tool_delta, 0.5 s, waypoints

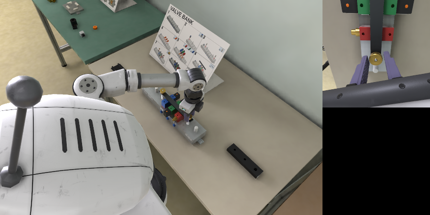R 120 836 575, 0 100 0, 62 0 79, 32. Base. Camera 937, 0 80 60, 100 0 0

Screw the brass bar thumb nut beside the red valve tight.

R500500500500500500469
